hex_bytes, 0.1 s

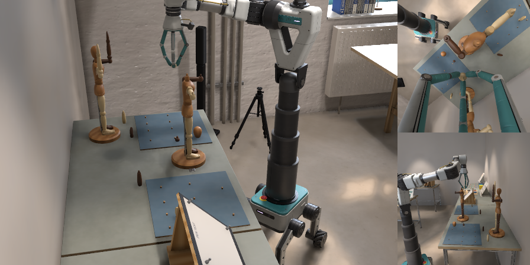R -107 642 1808, -3 100 1, -86 -2 -51, 16, tips 0 -16 199, 12 5 199, -12 5 199. Base. Camera 1050, 0 47 88, 100 0 0

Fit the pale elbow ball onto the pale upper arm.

92684B7DA7D47E17FCFF1800800800800800800800800800800800800
